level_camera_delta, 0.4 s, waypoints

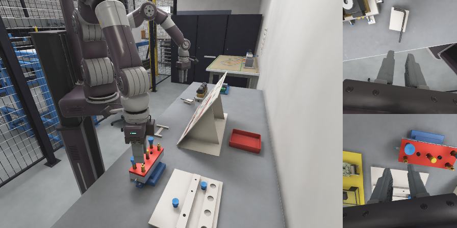R -90 348 403, 0 100 0, 5 0 100, 31. L 79 341 1147, 0 100 0, -68 0 -73, 24. Base. Camera 1353, 0 47 89, 100 0 0

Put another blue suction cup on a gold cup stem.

R603560437500539499500 L501500499500500500500 B500500500
